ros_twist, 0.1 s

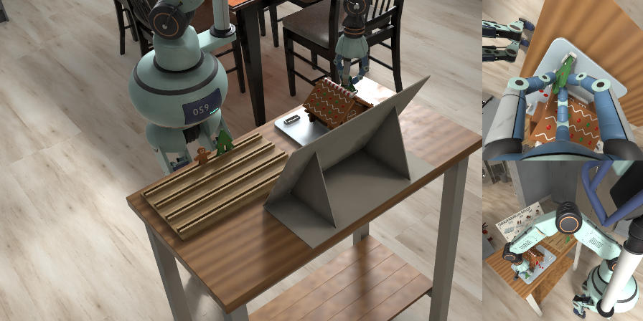R 413 315 70, -4 -10 -99, 100 3 -4, 18, tips 0 -20 146, 13 9 146, -13 8 145. Base. Camera 1593 -790 1080, -68 40 -62, 58 80 -12

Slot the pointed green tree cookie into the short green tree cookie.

twist: {linear: {x: 0.005, y: -0.007, z: 0.018}, angular: {x: 0.00, y: 0.00, z: 0.00}}
gripper: {position: 0.030}
thumb: {thumb_x: 0.000, thumb_y: -0.025, thumb_z: 0.006}
index: {index_x: 0.027, index_y: 0.016, index_z: 0.000}
middle: {middle_x: -0.038, middle_y: 0.026, middle_z: 0.003}
cmd_vel: {linear: {x: 0.000, y: 0.000}, angular: {z: 0.00}}
